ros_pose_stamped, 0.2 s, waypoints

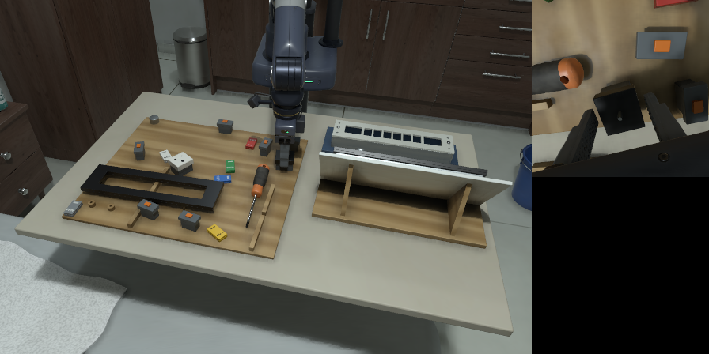R 602 55 48, 1 0 -100, -100 -5 -1, 56. Base. Camera 1483 125 715, -76 -10 -64, -14 99 0
pose: {position: {x: 0.6018, y: 0.0549, z: 0.0476}, orientation: {x: -0.725, y: 0.689, z: -0.002, w: 0.003}}
gripper: {position: 0.0564}
base: {forward: 0.0000, left: 0.0000, turn_left: 0.000}

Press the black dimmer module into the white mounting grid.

pose: {position: {x: 0.6021, y: 0.0550, z: 0.0439}, orientation: {x: -0.724, y: 0.689, z: -0.003, w: 0.004}}
base: {forward: -0.0001, left: -0.0003, turn_left: 0.000}
